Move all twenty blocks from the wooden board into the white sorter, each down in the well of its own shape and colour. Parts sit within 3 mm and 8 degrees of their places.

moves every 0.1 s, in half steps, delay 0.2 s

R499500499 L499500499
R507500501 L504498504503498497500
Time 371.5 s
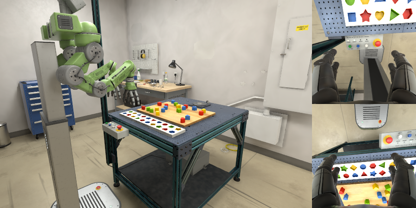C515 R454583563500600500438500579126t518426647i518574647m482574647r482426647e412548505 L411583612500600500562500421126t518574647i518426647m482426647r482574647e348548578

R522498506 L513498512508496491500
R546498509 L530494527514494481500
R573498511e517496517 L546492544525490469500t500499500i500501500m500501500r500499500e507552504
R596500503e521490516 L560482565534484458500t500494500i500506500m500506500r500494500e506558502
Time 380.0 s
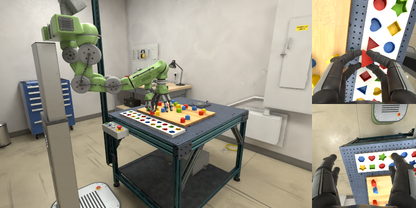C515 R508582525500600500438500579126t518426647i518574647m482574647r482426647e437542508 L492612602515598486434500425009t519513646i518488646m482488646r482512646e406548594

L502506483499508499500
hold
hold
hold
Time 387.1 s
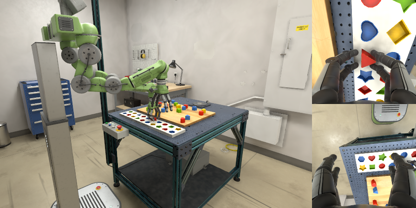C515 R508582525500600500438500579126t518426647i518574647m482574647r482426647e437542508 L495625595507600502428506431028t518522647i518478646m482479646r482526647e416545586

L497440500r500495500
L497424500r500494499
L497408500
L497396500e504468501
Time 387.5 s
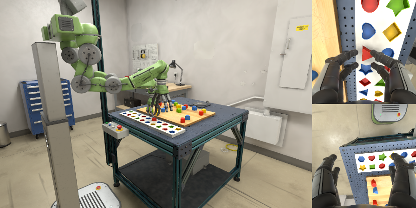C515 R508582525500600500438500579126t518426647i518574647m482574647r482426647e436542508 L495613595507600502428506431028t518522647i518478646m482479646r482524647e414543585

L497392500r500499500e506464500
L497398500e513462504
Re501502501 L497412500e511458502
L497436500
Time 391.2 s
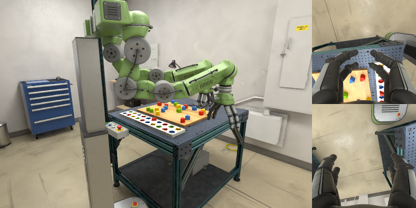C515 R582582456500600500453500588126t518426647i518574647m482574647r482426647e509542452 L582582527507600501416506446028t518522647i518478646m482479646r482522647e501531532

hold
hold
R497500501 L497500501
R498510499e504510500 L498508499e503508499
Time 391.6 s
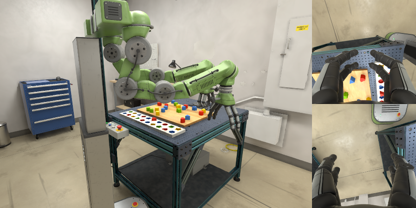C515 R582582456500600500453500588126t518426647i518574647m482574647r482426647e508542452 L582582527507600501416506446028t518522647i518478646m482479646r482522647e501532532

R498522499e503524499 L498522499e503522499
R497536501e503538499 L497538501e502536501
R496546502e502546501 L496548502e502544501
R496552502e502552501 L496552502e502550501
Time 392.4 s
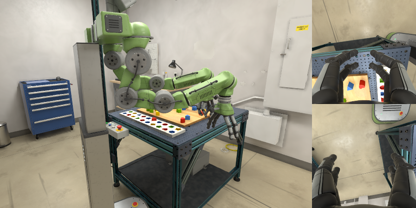C515 R582597456500600500453500588126t518426647i518574647m482574647r482426647e508557452 L582597527507600501416506446028t518522647i518478646m482479646r482522647e501546532

R497538501e503542499 L497540501e503540499
R497540501e503542499 L497540501e503540499
R497540501e503542499 L497540501e503540499
R497536501e503538499 L497534501e502538501
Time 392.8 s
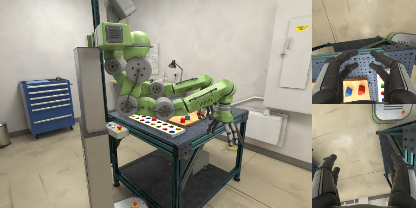C515 R582606456500600500453500588126t518426647i518574647m482574647r482426647e508566452 L582606527507600501416506446028t518522647i518478646m482479646r482522647e501555532

R497526501e504532500 L497526501e503534499
R497512501e504518500 L497514501e504522500
R497502501 Le503508502
hold
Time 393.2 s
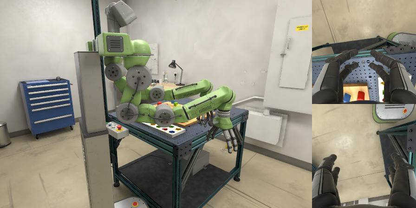C515 R582612456500600500453500588126t518426647i518574647m482574647r482426647e508572452 L582612527507600501416506446028t518522647i518478646m482479646r482522647e501561532

hold
hold
L495496504
L494494510500496500500
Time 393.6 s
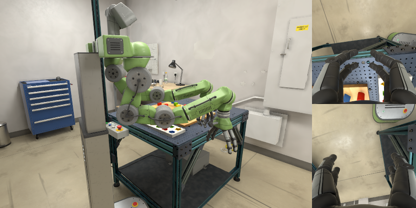C515 R582613456500600500453500588126t518426647i518574647m482574647r482426647e509573452 L582613527507600501416506446028t518522647i518478646m482479646r482522647e501562532

L490496529500490500500
L483500551499482502500t500503500i500497500m500497500r500503500
L475498579497472501500
L469498601497464501500m500497500
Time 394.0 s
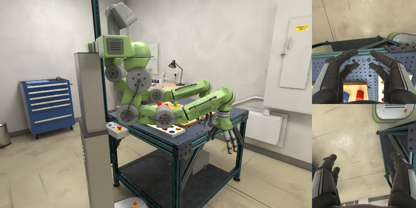C515 R582613456500600500453500588126t518426647i518574647m482574647r482426647e509573452 L581613531506600501419506441028t518522647i518478646m482478646r482522647e501562534

L465500615497458501500
L465500619497458501500
L465500619497458501500
L465498619496456502500
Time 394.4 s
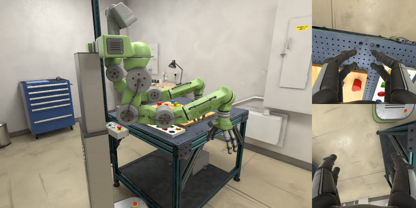C515 R582613456500600500453500588126t518426647i518574647m482574647r482426647e509573452 L575612553506600500438504422034t518525647i518475646m482475646r482525647e496564543

L465498619497456501500
L466498617497458501500e489498552
L468500607497462501500e493500550
L472500588500468500500
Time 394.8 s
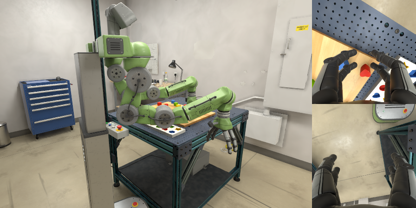C515 R582613456500600500453500588126t518426647i518574647m482574647r482426647e509573452 L568612578505600499466501406034t518525647i518475646m482475646r482525647e492563554

L480502560500478500500
L487504537500486500500
L494502517
L497500505
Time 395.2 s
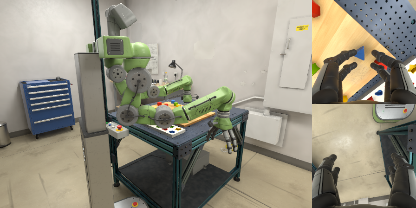C515 R582613456500600500453500588126t518426647i518574647m482574647r482426647e509573452 L563613596505600499487499401034t518525647i518475646m482475646r482525647e491562564

hold
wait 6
L498500496
hold
hold
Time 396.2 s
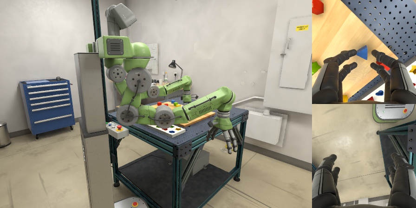C515 R582613456500600500453500588126t518426647i518574647m482574647r482426647e509573452 L563613596505600499488500401034t518525647i518475646m482475646r482525647e490563564

hold
L502512497500494500500
L504526493500492500500
L501530494501494498500
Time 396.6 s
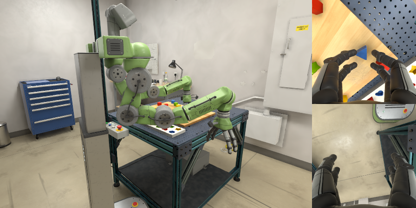C515 R582613456500600500453500588126t518426647i518574647m482574647r482426647e509573452 L563614596505600499489500401034t518525647i518475646m482475646r482525647e491563564

L499526495501496498500
L497520498
L498512499t500496500i500502500m500502500r500497500
L497506501t500491500i500508500m500508500r500492500
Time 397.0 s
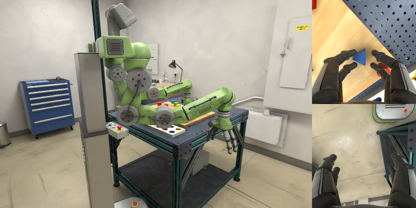C515 R582613456500600500453500588126t518426647i518574647m482574647r482426647e509573452 L564620595505600500493500400034t518525647i518475646m482475646r482525647e490565563

L497502501t500489500i500511500m500511500r500489500
Lt500497499i500504499m500504499r500495499
Lt500495498i500507498m500507498r500492498
L498498499t500498500i500504500m500503500r500497500
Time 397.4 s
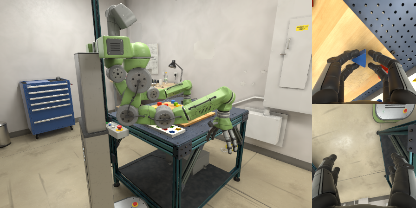C515 R582613456500600500453500588126t518426647i518574647m482574647r482426647e509573452 L564622595505600500492500400017t518515647i518483646m482483646r482517647e490566563

Lt500497500i500503500m500503500r500497500
Lt500497499i500504499m500504499r500496499
Lt500495498i500505498m500506498r500494498
hold
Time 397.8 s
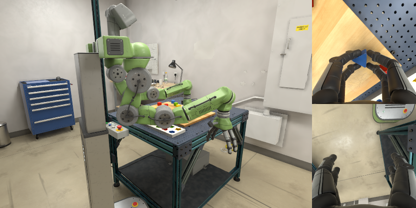C515 R582613456500600500453500588126t518426647i518574647m482574647r482426647e509573452 L564621595506600500493500400011t518513646i518486646m482486646r482513646e490566563

hold
L497488501t500497499
L495476501
L484462504500494500500
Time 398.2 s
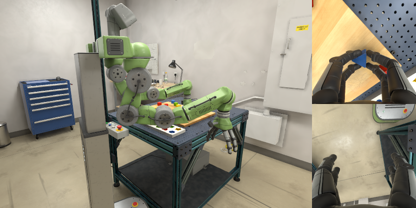C515 R582613456500600500453500588126t518426647i518574647m482574647r482426647e509573452 L564621595505600500492500400009t518512646i518487645m482487646r482512646e490566563

L467454508500488500500
L437458518500478500500
L408468528499466502500
L381484538499456502500e424516498
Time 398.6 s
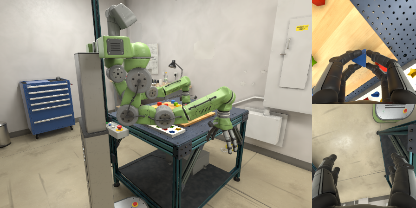C515 R582613456500600500453500588126t518426647i518574647m482574647r482426647e509573452 L560613596506600501498501400009t518512646i518487645m482487645r482512646e488564563

L365494544499450502500e416524496
L359500547499448502500
L359500547499446502500e418518488
Re502500501 L357502546498446503500e427526489
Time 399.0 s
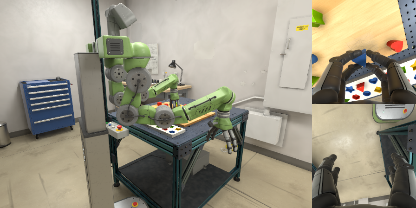C515 R582613456500600500453500588126t518426647i518574647m482574647r482426647e509573452 L534610605506600502531500405009t518512646i518487645m482487645r482512646e471567561

L358500545498446503500
L358500545498446503500
L358500545499446502500
L358504545499446502500
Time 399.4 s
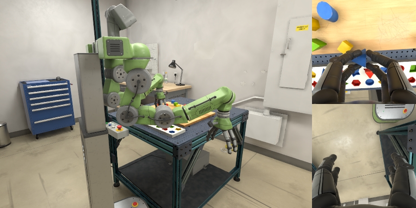C515 R582613456500600500453500588126t518426647i518574647m482574647r482426647e509573452 L501610616505600504568499427009t518512646i518487645m482487645r482512646e451572557

L358508545500446504500
L375514541500452504500
L393518533501460503500
L423518523499472502500
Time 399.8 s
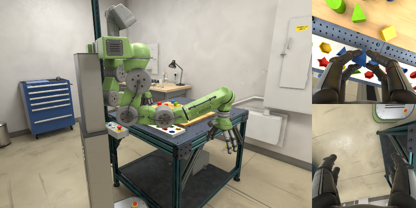C515 R582613456500600500453500588126t518426647i518574647m482574647r482426647e509573452 L476611624503600505589499454009t518512646i518487645m482487645r482512646e444574556

L451514515501482503500
L477508507
L493502500502498501500
L498498499
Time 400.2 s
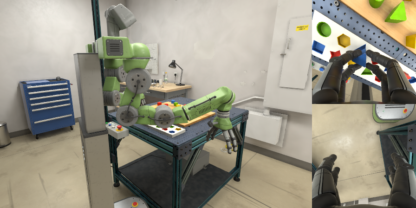C515 R582613456500600500453500588126t518426647i518574647m482574647r482426647e509573452 L462615629501600505596500471009t518512646i518487645m482487645r482512646e440576556

hold
hold
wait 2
L500510500
L500520500
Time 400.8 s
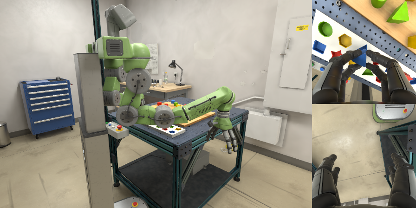C515 R582613456500600500453500588126t518426647i518574647m482574647r482426647e509573452 L462615629501600505596500471009t518512646i518487645m482487645r482512646e440576555

L500526500498502499500
L500526500
L498524499
L498518499
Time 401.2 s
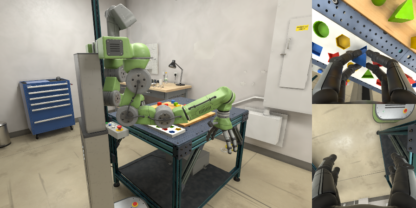C515 R582613456500600500453500588126t518426647i518574647m482574647r482426647e509573452 L462620629502600504595500470009t518512646i518487645m482487645r482512646e440578555

L498516499
L498514499
L499512497
L498508499
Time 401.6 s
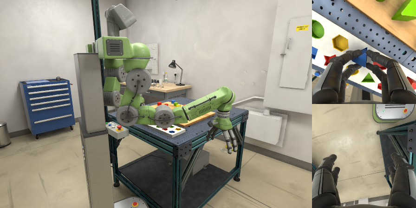C515 R582613456500600500453500588126t518426647i518574647m482574647r482426647e509573452 L462624629502600504595500470009t518512646i518487645m482487645r482512646e440580555

Le500516500
L498500499t500499500m500503499r500497499
hold
hold
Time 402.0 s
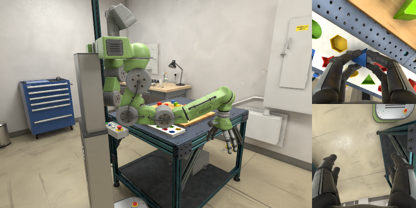C515 R582613456500600500453500588126t518426647i518574647m482574647r482426647e509573452 L462625629502600505595500470009t518512646i518487645m482487645r482512646e440581555

Li500503499
Lt500498499
hold
L499502497
hold
Li500504499
L498500499r500496499
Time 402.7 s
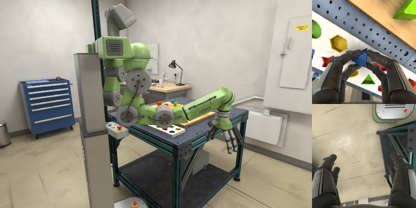C515 R582613456500600500453500588126t518426647i518574647m482574647r482426647e509573452 L462625629502600504595500470009t518512646i518487646m482488645r482512646e440582555

Li500503499r500497499
Lt500499500i500501500m500501500r500499500
Lt500501500i500499500m500499500r500501500
Li500498500m500498500
Lt500502500i500498500m500498500r500502500
Lt500503500i500497500m500497500r500503500
Lt500507500i500494500m500494500r500506500
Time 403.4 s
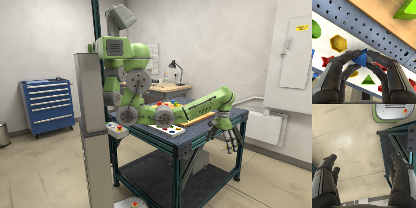C515 R582613456500600500453500588126t518426647i518574647m482574647r482426647e509573452 L462625629502600504595500470013t518514646i518485646m482486645r482513646e440582555

Li500493500m500493500r500507500
Lt500505501i500495501m500495501
hold
L498498499r500502501
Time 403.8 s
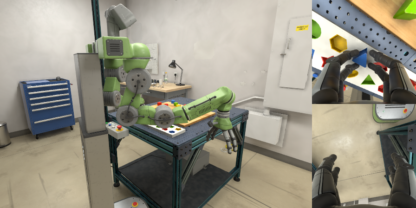C515 R582613456500600500453500588126t518426647i518574647m482574647r482426647e509573452 L462625629502600504595500470026t518520646i518479646m482479646r482520646e440582555

L498488499
L498476499
L501462503
L504452509503500499500t500502500i500498500m500498500r500502500
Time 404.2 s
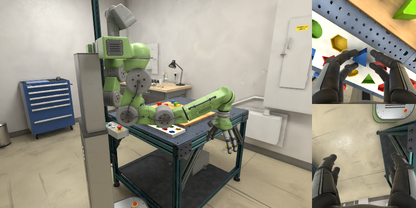C515 R582613456500600500453500588126t518426647i518574647m482574647r482426647e509573452 L462623629502600504595500470028t518522647i518478647m482478646r482522647e440581555

L516452531508500498500t500508500i500493500m500492500r500508500
L529460555514500497500t500512500i500489500m500488500r500512500
L545476588520500494500
L556488612527500491500i500494500
